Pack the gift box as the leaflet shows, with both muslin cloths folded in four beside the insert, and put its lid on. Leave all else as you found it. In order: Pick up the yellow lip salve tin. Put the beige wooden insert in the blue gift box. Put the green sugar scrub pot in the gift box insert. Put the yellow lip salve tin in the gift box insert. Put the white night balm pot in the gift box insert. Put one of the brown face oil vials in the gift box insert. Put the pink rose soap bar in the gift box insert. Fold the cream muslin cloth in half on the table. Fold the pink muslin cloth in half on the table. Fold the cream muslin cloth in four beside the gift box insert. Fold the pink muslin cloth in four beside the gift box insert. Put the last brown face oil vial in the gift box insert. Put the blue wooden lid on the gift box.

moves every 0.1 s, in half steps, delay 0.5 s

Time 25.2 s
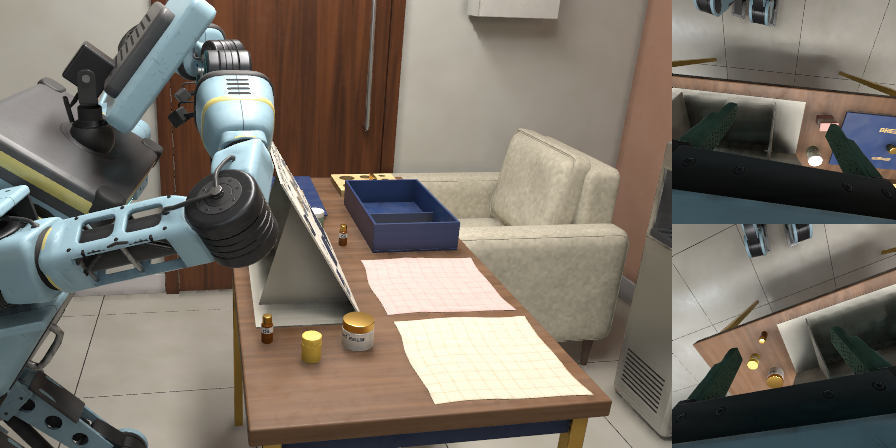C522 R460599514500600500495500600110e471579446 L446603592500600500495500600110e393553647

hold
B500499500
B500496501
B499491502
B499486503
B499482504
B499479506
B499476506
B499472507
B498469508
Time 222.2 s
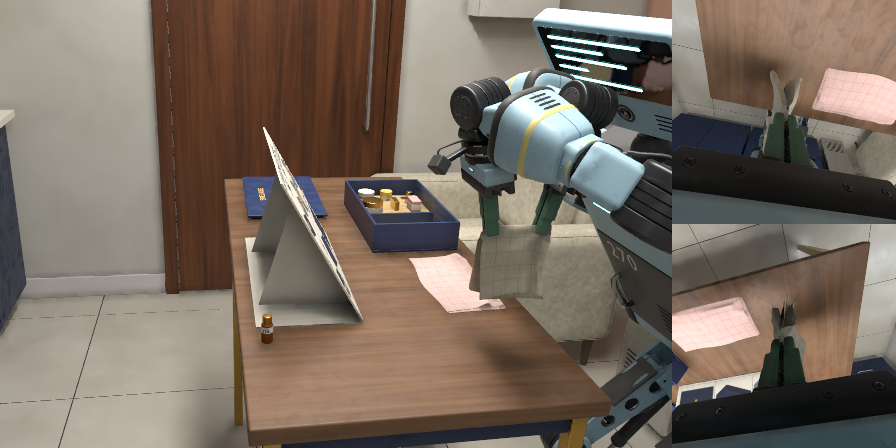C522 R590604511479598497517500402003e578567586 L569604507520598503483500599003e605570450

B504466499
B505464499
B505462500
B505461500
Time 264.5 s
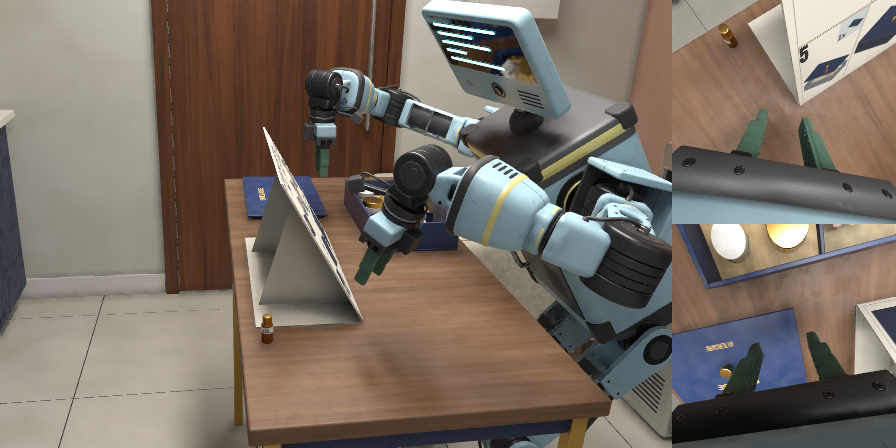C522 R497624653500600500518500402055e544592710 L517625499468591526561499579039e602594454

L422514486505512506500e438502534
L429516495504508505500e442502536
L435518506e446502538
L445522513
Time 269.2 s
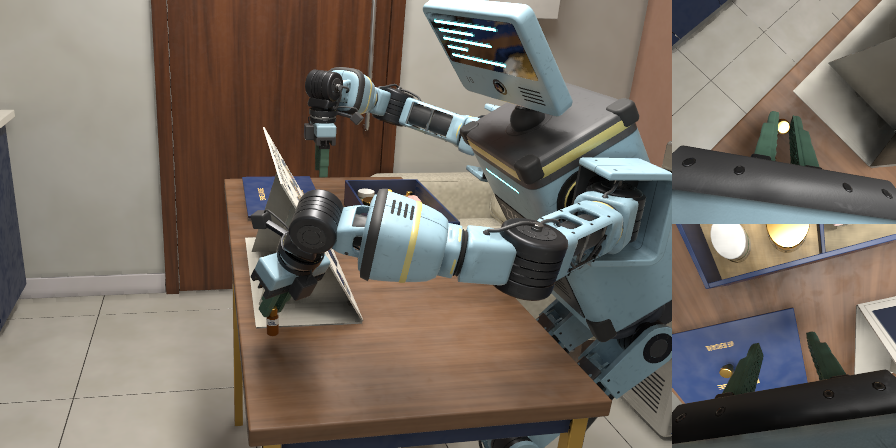C522 R497624653500600500518500402055e544591710 L480636494467587537574500567015e575599470

L564476495
L567476503500504500500
L572480514500508500500e557492473
L578484524499510498500e557492475
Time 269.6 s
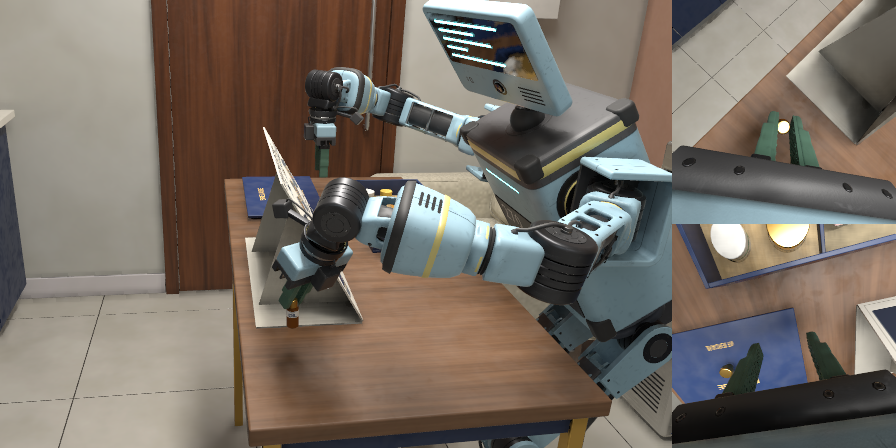C522 R497624653500600500518500402055e544591710 L491630490466586537574500567015e585597462

L578486534500510497500e553496481
L574486540502510499500
L569488546502512499500
L562490554502512499500
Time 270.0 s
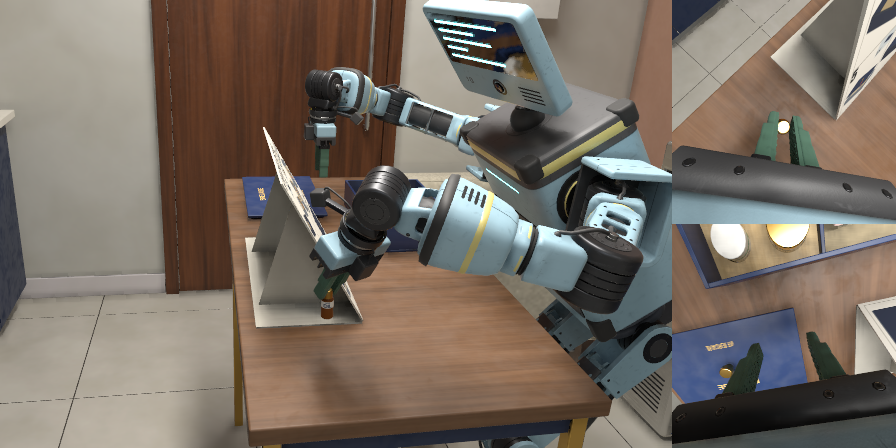C522 R497624653500600500518500402055e544591710 L508624491467587538576501565015e597596456

L551490562500514500500
L542494566500514500500
L531496572502516499500
L522494576502516499500
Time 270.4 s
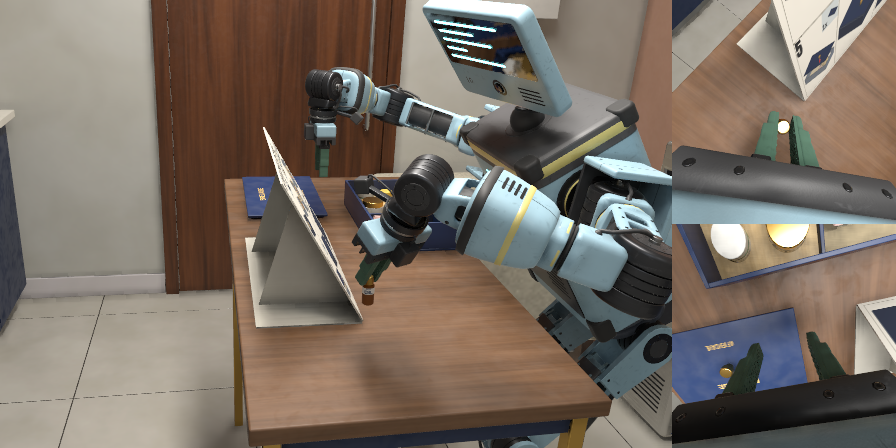C522 R497624653500600500518500402055e544591710 L522622499470587540580500559015e608596452

L515494581500516500500e461488514
L512496586500518500500e453484517
L508496588500518500500e447482522
L507496587500516500500
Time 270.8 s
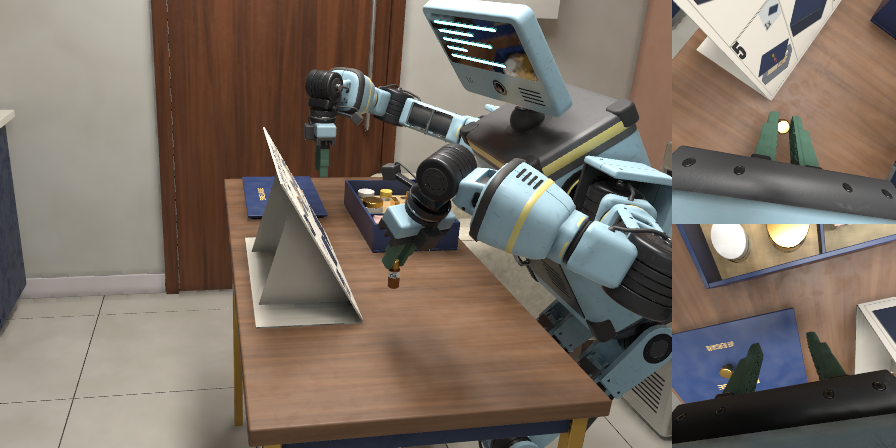C522 R497624653500600500518500402055e544591710 L532620515475586544587500549015e609596452

L508496588502516499500
L510496587502516499500
L510496587500516500500
L509496586501516502500
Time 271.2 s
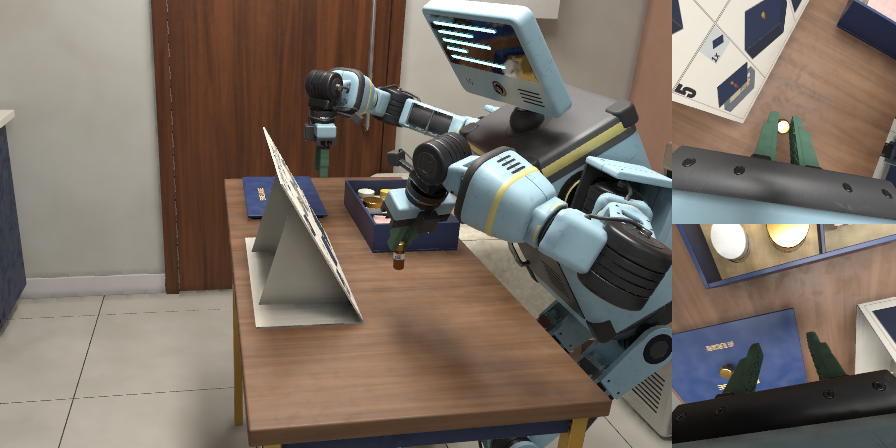C522 R497624653500600500518500402055e544591710 L534619531480587546592500539015e599593455

L510496577501516502500
L508498564500516500500e456488535
L505498546500510500500e469486528
L501498532
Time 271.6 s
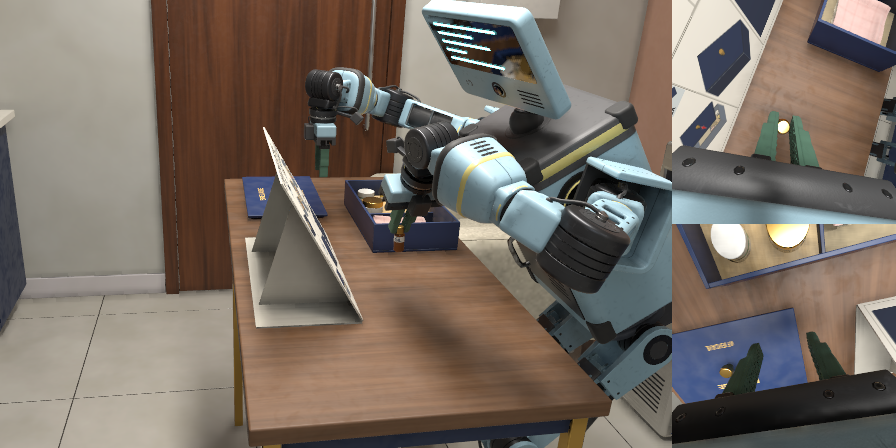C522 R497624653500600500518500402055e544591710 L536618553487587548596500526015e586590463

L502500516
hold
hold
hold
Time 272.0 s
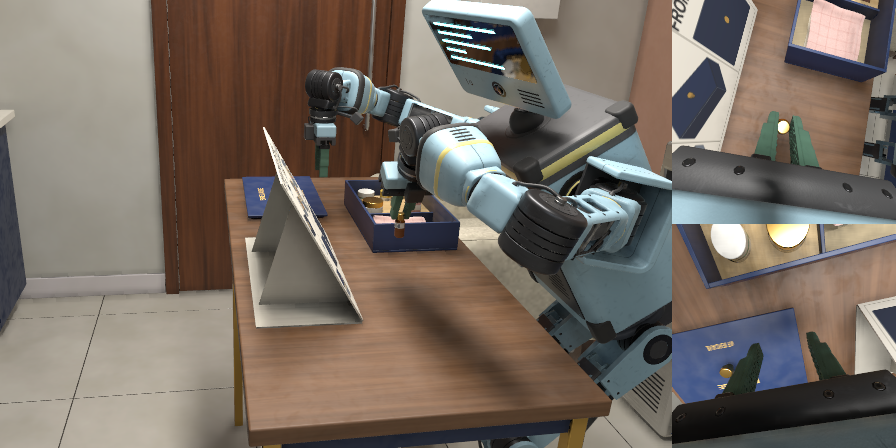C522 R497624653500600500518500402055e544591710 L538618565491587549598500518015e576588470

B499498500
B498495500
B497490500
B496485500
B495481500
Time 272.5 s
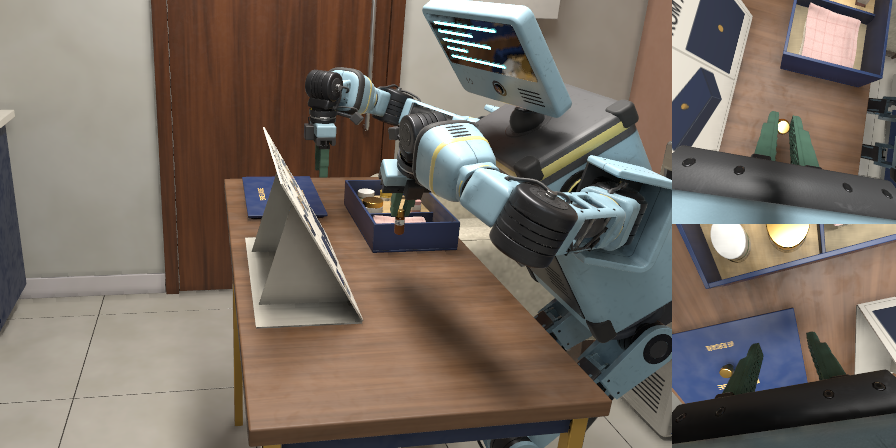C522 R497624653500600500518500402055e544591710 L538618567491587549598500518015e575587472

B494476500
B493472500
B492469500
B491467500
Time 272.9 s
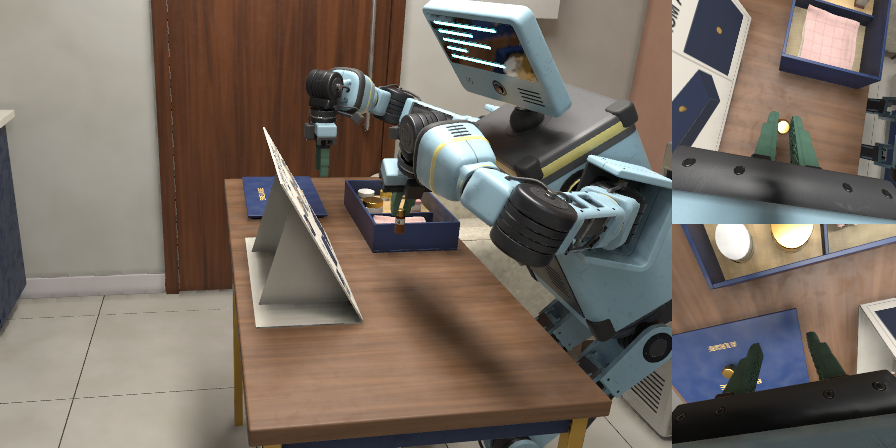C522 R497624657500600500518500402055e545591714 L538618571491587549598500518015e575587476

B491465500
B490464499
B490463499
B490463500
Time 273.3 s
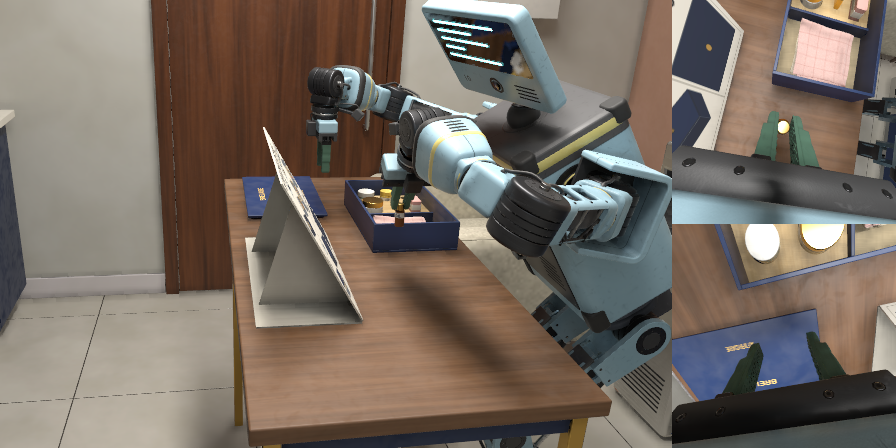C522 R498624667500600500518500402055e546591726 L539618581491587549598500518015e576587488

B491465500
B491467500
B492469500
B492472500
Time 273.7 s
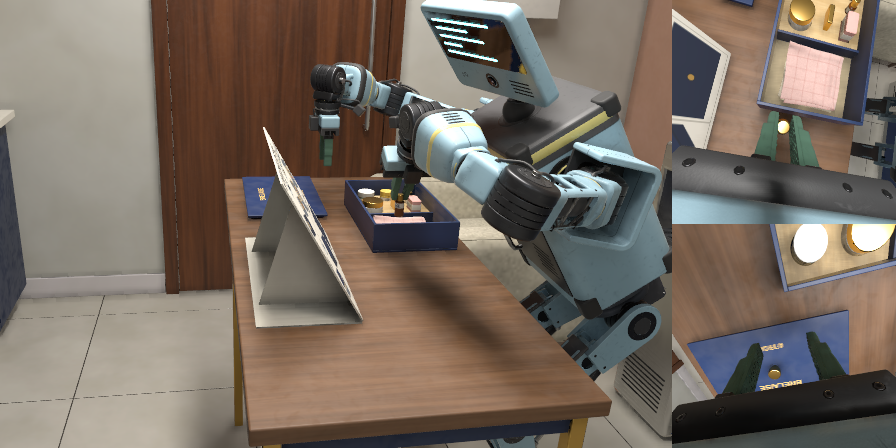C522 R500624686500600500518500402055e547591742 L541618599491587549598500517015e577587504

B493476500
B495479500
B496484500
B497489500
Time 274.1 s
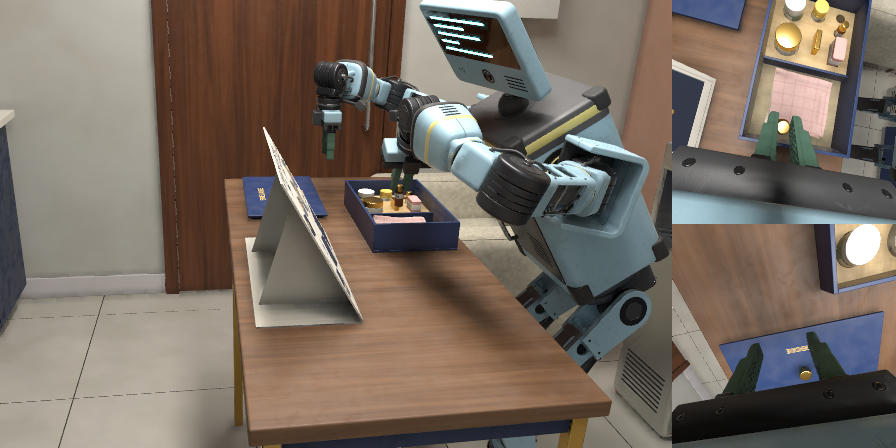C522 R501624699500600500518500402055e549591758 L542618613491587549598500517015e579587519

B499495500
hold
hold
hold
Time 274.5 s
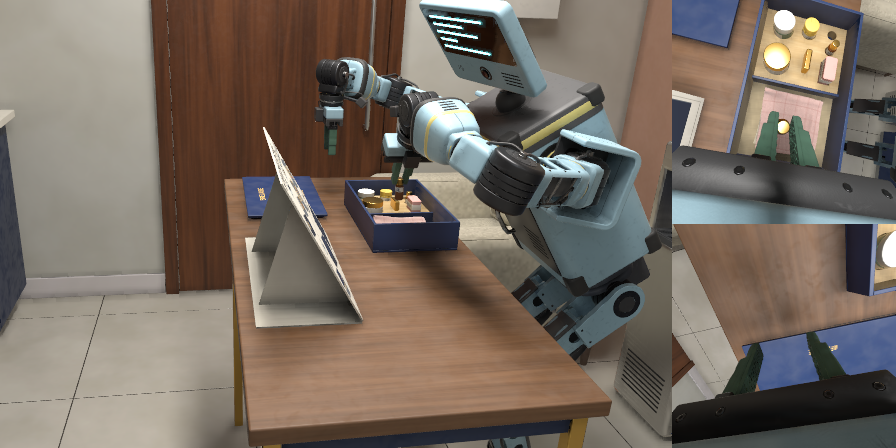C522 R502624710500600500518500402055e549591767 L543618623491587549598500517015e579587529

hold
hold
hold
hold
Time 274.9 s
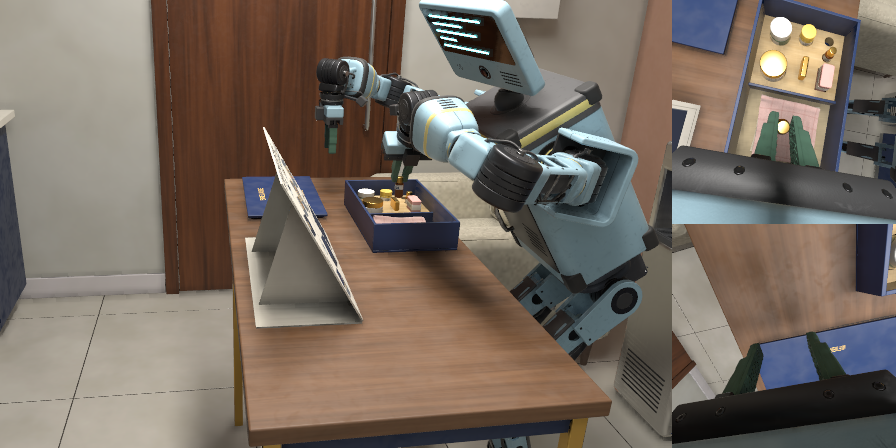C522 R502624711500600500518500402055e549591768 L543618625491587549598500517015e579587530

L505502516
L509502536
L513504555
L515504564
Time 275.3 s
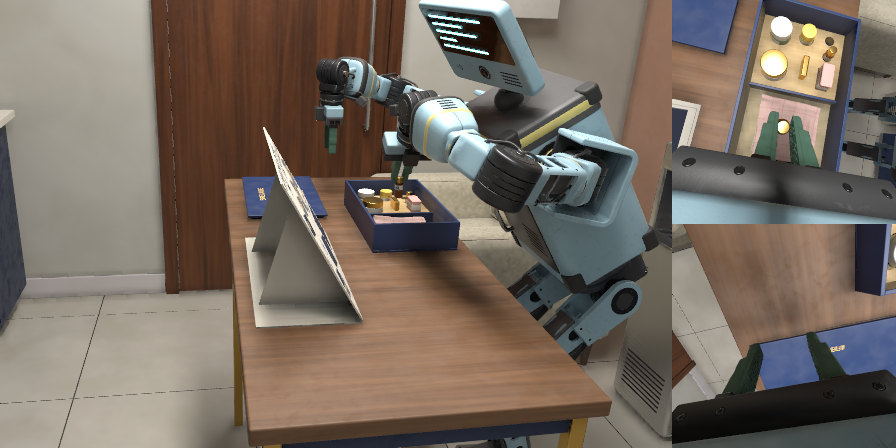C522 R502624711500600500518500402055e549591768 L543618625491587549598500517015e579587530

L517504567
L518506568
L518506568e467482552
L516506568e471478554
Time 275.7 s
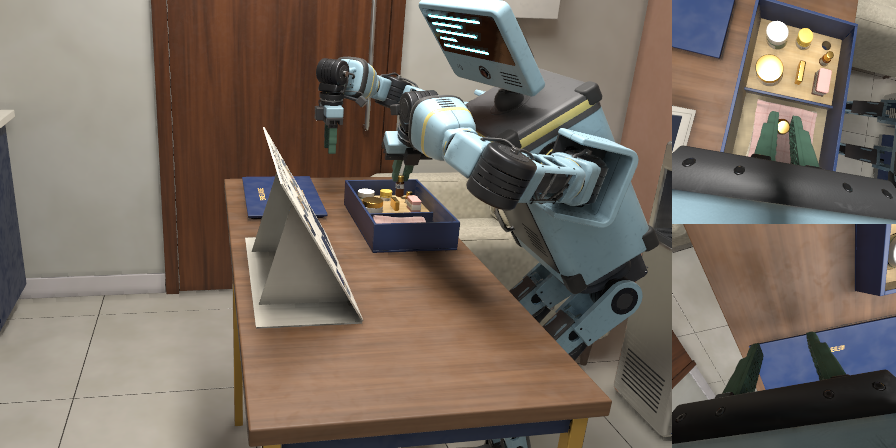C522 R502624711500600500518500402055e549591768 L544618632491587549598500517015e575586534

L517504570
L518504568
L517504567
L516506565
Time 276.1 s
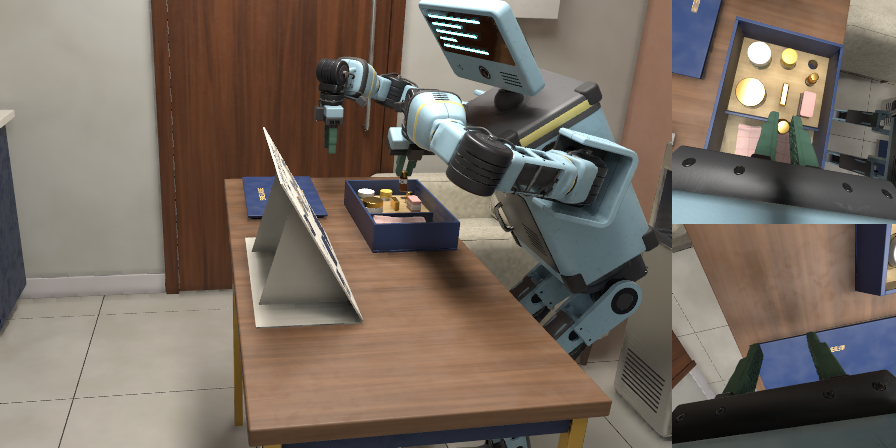C522 R502624711500600500518500402055e549591768 L548620647491587549598500517015e567583545

L514504559
L513504548
L509502528
hold
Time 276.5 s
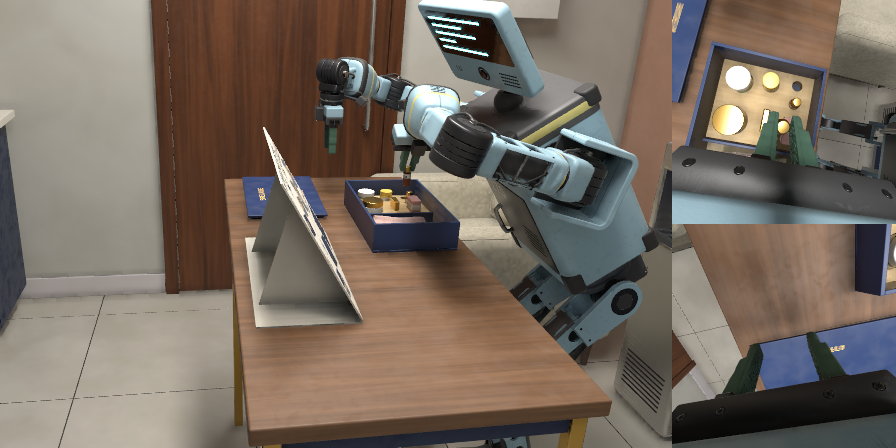C522 R502624711500600500518500402055e549592768 L552621662491587549598500517015e561579558

hold
hold
hold
hold
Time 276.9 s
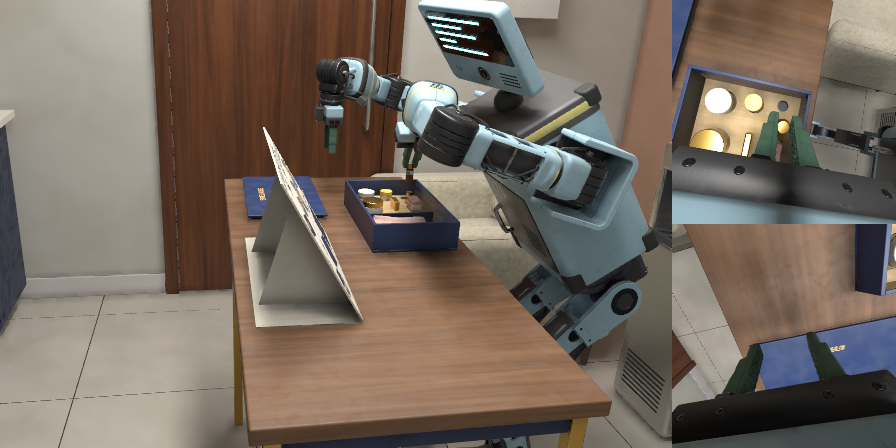C522 R502624712500600500518500402055e549592768 L555622672491587549598500517015e558578568

L499504508
L496510518
L494514529
L494518532
L495524526
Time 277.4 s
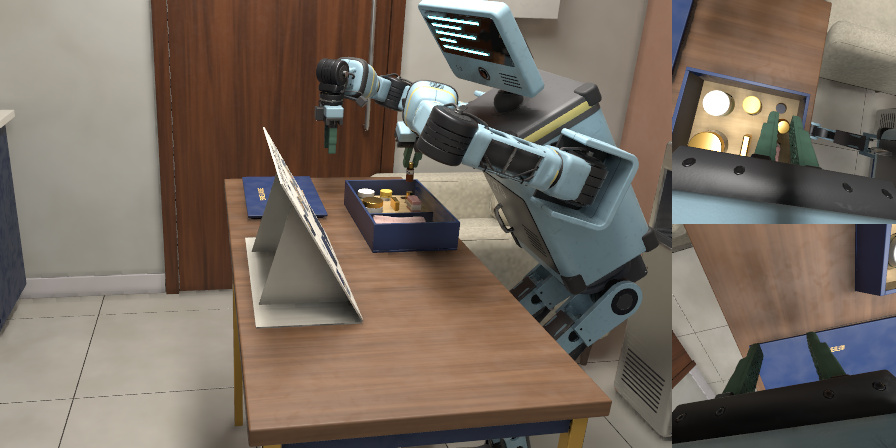C522 R502624711500600500518500402055e549592768 L555622672491587549598500517015e558578568

L498528517
L499530508e496508508
L498530504e496508505
L500524503e497508502
